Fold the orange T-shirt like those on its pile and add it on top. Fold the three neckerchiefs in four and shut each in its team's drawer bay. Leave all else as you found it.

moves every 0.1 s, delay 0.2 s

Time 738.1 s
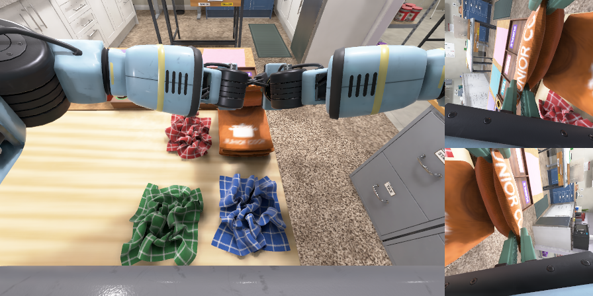C553 R533587373499554584499416554008e597529294 L503587373499554584501584446008e436532299 E500553

R501522481 L499520481499500500500
R500520483499500500500e502507500 L500519481
R500519483498500500500 L500519482499500500500
R500515484 L501517483498500500500
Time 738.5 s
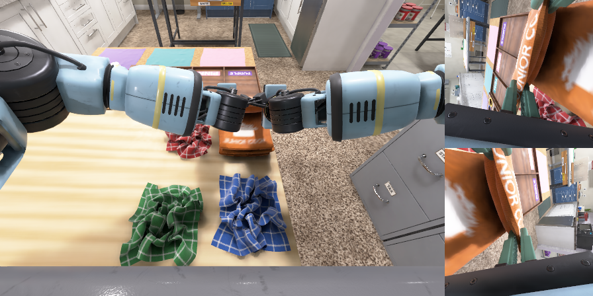C553 R533597365498555583499417555008e599533293 L503595365499555584501584445008e435535300 E500553

R501515484499500500500 L500515484
R501514485499500500500 L500514484499500500500
R500513485 L499513484
R500511485499500499500 L500511485499500500500
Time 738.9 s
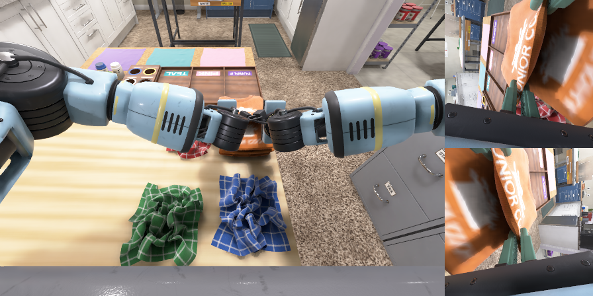C553 R533603358498557582499418557008e600537293 L503603357499557582501582443008e434539300 E500553

R500510485498500499500 L501511485e503503500
R500508486 L501510486499500500500
R501507487499501500500 L502508487499500500500
R500505492 L501504492
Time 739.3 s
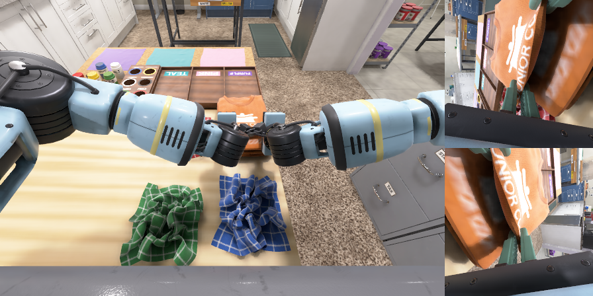C553 R533608352499558581499419558008e601539293 L503607351499558581501581442008e435541300 E500553

R500501497
L500500500
R500500500
hold
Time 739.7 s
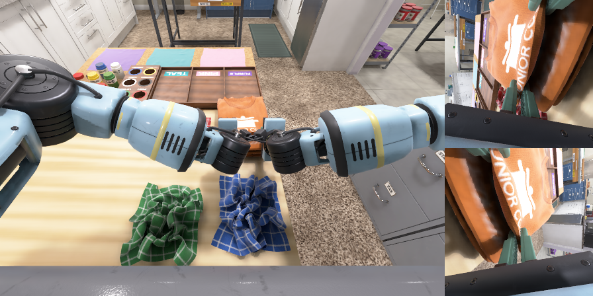C553 R533609349499558581499419558008e601540293 L503609349499558581501581442008e435542300 E500553

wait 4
R501500497 L500500497
R501501494502499500500e501499499 L501501494502500500500
R500502491 L501501492
R500502490502500501500 L501502491502500500500
R500502491502500500500 L501502491502500500500
